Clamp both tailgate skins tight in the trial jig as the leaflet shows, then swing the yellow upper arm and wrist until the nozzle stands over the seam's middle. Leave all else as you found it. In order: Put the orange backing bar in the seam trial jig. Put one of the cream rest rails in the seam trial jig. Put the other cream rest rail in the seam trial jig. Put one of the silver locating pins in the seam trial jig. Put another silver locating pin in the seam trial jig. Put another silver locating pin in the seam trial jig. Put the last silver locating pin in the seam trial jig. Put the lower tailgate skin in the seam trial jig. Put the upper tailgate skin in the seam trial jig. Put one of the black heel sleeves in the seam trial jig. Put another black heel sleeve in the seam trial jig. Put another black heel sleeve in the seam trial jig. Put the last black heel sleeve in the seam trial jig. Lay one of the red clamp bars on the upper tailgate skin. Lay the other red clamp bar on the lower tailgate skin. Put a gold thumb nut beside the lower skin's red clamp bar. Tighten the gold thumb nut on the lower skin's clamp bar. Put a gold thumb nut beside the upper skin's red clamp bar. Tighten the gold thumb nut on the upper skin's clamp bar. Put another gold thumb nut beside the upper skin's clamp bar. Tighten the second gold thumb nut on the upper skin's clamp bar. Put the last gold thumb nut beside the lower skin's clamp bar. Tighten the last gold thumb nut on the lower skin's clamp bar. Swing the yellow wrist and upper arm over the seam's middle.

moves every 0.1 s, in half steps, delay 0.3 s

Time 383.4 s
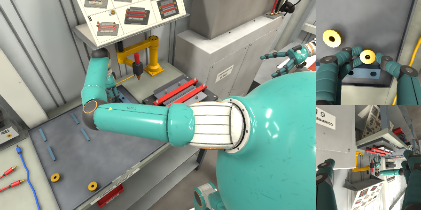C548 R633634430417556502498500400126t500425646i512574647m488574647e714633370 L446666410501600499437502578021t500520645i512481647m488482646e457611337

L503488496
L505486495t500487495i500511496
L508486489t500485495i500512496m500512496
L513488484i500513496
L518488477500498500500
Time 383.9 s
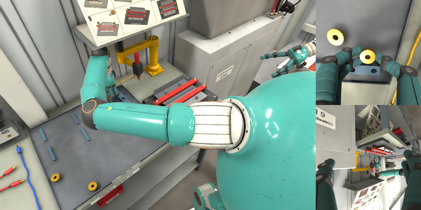C548 R633634430417556502498500400126t500425646i512574647m488574647e714633370 L446663409501600499437502578021t500520645i512481647m488482646e457610336

L523490472500494500500t500485494
L528492466500492498500
L533496463498492498500
L535496461498492500500e494498464
L535496463500490500500
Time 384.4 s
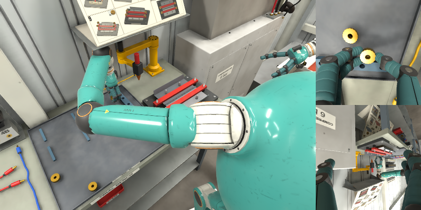C548 R633634430417556502498500400126t500425646i512574647m488574647e714633370 L451660403501600499435501576021t500520645i512482647m488482646e454608328

L536494466500490500500
L542492469498490498500
L547488476500488498500
L550484482500484500500
L555480489498482500500
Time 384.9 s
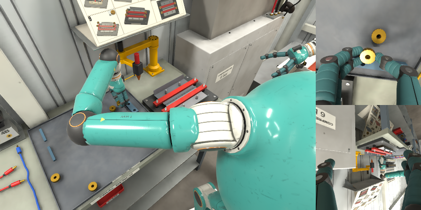C548 R633634430417556502498500400126t500425646i512574647m488574647e714633370 L461659394501600499429502570021t500520645i512482647m488482646e453606319

L558474496498482500500
L559474500500482500500
L559476502500482498500e500492522
L558478504500480498500e501486527
L558480506500480500500e505494531
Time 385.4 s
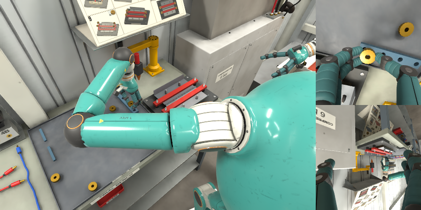C548 R633634430417556502498500400126t500425646i512574647m488574647e714633370 L476654390501600499419501558021t500520645i512482647m488482646e453606321

L561486511500480500500e505492539
L562492515498480498500e508496546
L564494519498480498500e511496553
L563496523500480500500e517502556
L563500525500478500500e520508558
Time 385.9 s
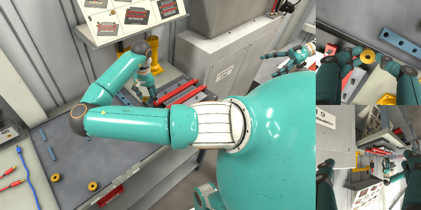C548 R633634430417556501498500400126t500425646i512574647m488574647e714633370 L492649392501600499409501542021t500520645i512482647m488482646e454603331

L560498527500478498500e521500556
L560500527500480498500e523504557
L562498527500480500500e526498559
L563498525500480500500e529494558
L560496527502480500500e531500554
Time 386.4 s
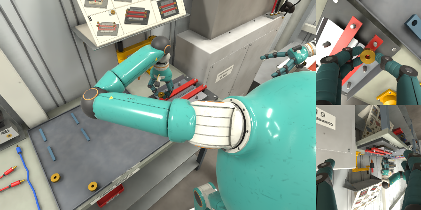C548 R633634430417556502498500400126t500425646i512574647m488574647e714633370 L509648399502600499403502523021t500520645i512482647m488482646e459604347

L557500524500484498500e534508553
L557500524500488498500e532496548
L555502524500488500500e533488546
L553500523502490500500e535492543
L553504521500492498500
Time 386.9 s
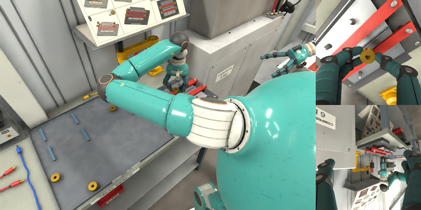C548 R633634430417556501498500400126t500425646i512574647m488574647e714633370 L527648407502600500400502505021t500520645i512482647m488482646e468604362

L556498526500492498500
L554498528500492500500
L550498527500492500500
L548500525500492500500
L547500522502494500500
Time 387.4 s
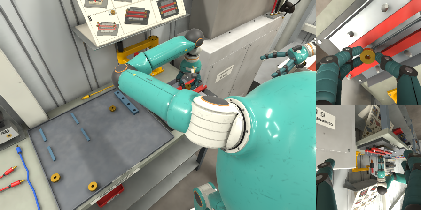C548 R633634430417556502498500400126t500425646i512574647m488574647e714633370 L540648414502600500400502497021t500520645i512482647m488482646e479604374

L541498521502496500500
L533500518500496500500
L524502512
L519500509
L517500509
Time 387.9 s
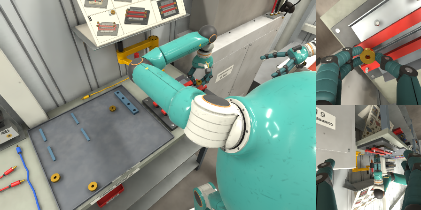C548 R633634430417556502498500400126t500425646i512574647m488574647e714633370 L553648420502600500400502491021t500520645i512482647m488482646e490604382

L517502509
L513504508
L509504506
L506502503
L504502503
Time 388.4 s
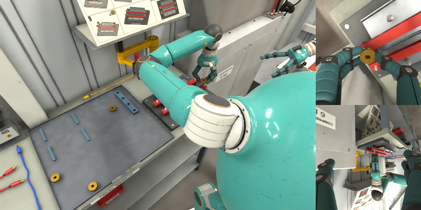C548 R633634430417556502498500400126t500425646i512574647m488574647e714633370 L558649423502600500401502490021t500520645i512482647m488482646e494604385

hold
L502502500
hold
L500500500
hold
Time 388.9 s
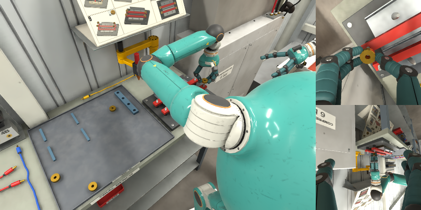C548 R633634430417556502498500400126t500425646i512574647m488574647e714633370 L559649424502600500401502490021t500520645i512482647m488482646e495604385

hold
L500502500498500500500
L500504498494500501500
L501504496492500501500
L500502498494500501500
L500502498494500501500
L500502498494500501500e503488505
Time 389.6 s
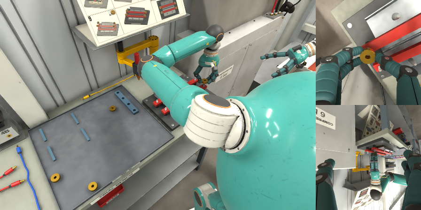C548 R633634430417556502498500400126t500425646i512574647m488574647e714633370 L559650423502600497401501490021t500520645i512482647m488482646e496605385

Le499486504
hold
hold
hold
hold
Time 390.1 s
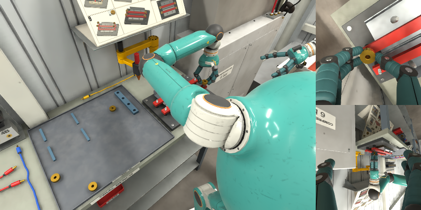C548 R633634430417556502498500400126t500425646i512574647m488574647e714633370 L559651423501600493401500490021t500520645i512482647m488482646e496603386

L500500502502500498500
hold
L500502500502500498500
hold
L500504498
L500504498
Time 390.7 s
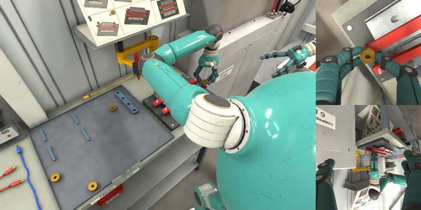C548 R633634430417556502498500400126t500425646i512574647m488574647e714633370 L559651423502600494401501490021t500520645i512482647m488482646e496603386

L500504500
L502504500
hold
L500502498
L500502498
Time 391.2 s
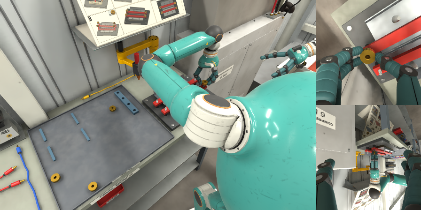C548 R633634430417556502498500400126t500425646i512574647m488574647e714633370 L559652423502600494401502490021t500520645i512482647m488482646e496604386

L500502498
hold
hold
hold
L500502500
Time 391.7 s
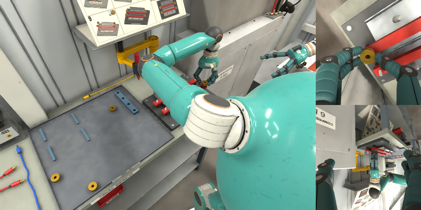C548 R633634430417556502498500400126t500425646i512574647m488574647e714633370 L559652423502600495401502490020t500520645i512482647m488482646e496604386

L500502498
L500502498
L500502500
hold
hold
hold
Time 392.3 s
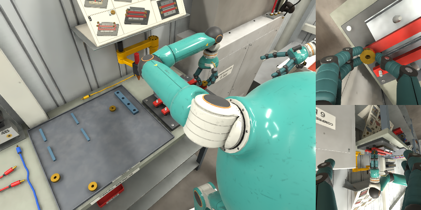C548 R633634430417556502498500400126t500425646i512574647m488574647e714633370 L559653423502600494401502490020t500520645i512482647m488482646e496604386

L500502500
hold
L500502500
L500502498
L500502498
L500502498
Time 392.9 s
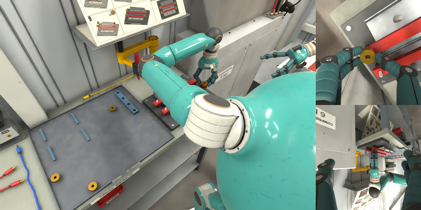C548 R633634430417556502498500400126t500425646i512574647m488574647e714633370 L559653423502600494401502490020t500520645i512482647m488482646e496605386

hold
hold
L500504498
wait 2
L500502498500508500500
L500502498500516500500
L500504498500526500500
L500504500500532500500
L500504498500536502500
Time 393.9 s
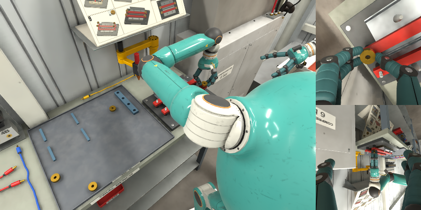C548 R633634430417556502498500400126t500425646i512574647m488574647e714633370 L559654423502600495400502494020t500520645i512482647m488482646e495605385

L502504498500536502500
L502504498498536500500
L500504498498536500500
L500506498500536500500
L502506498500536500500
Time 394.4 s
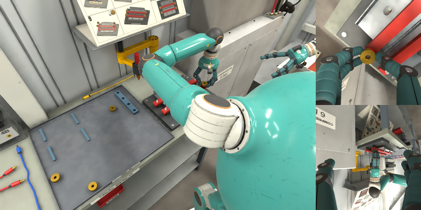C548 R633634430417556502498500400126t500425646i512574647m488574647e714633370 L559654423500600495403501524020t500520645i512482647m488483646e496604386

L502506498500538500500
L502506500500536502500
L502506500500536502500
L502506500498536500500
L502506500498538500500
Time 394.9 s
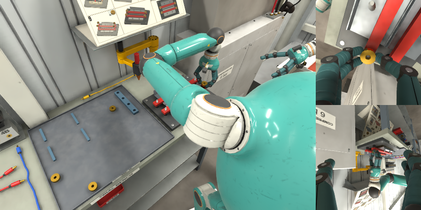C548 R633634430417556502498500400126t500425646i512574647m488574647e714633370 L559654423499600495416502555020t500520645i512483646m488483646e497602387

L502506498500538500500
L502506500500536500500
L502508500500536500500
L502508500500536500500
L502508500500536500500
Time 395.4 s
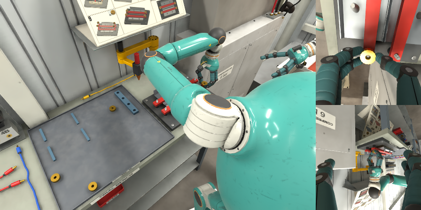C548 R633634430417556502498500400126t500425646i512574647m488574647e714633370 L560654423496600495439502579020t500520645i512483646m488483646e498601387

L502508500500536500500
L502506500500536500500
L502506500500530500500
L502508500500520500500
L502508500500512500500
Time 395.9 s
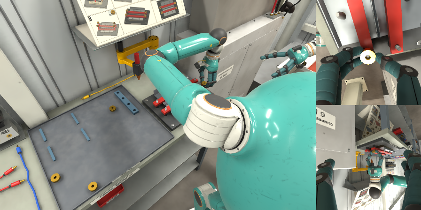C548 R633634430417556502498500400126t500425646i512574647m488574647e714633370 L560654423495600497469502595020t500520645i512482646m488483646e498600388

hold
hold
L502506500500516500500
L502506500500534500500
L502506498500556500500
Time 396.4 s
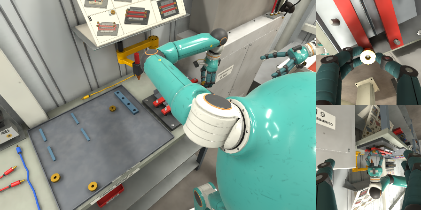C548 R633634430417556502498500400126t500425646i512574647m488574647e714633370 L560654423494600497481502598020t500520645i512482646m488483646e498600388

L502508498500570500500
L502508498500576500500
L502508498500580500500
L502508498500580500500
L502508498500580500500
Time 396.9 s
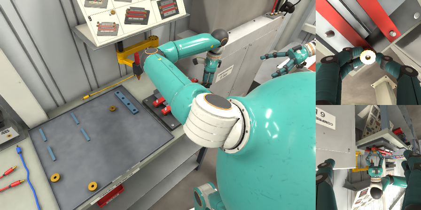C548 R633634430417556502498500400126t500425646i512574647m488574647e714633370 L560654423494600500533502595020t500520645i512482646m488483646e497599388

L502508498498578500500
L502508498498578500500
L503508496500580498500i500513495m500511497
L503508496500578498500
L503508496500578500500
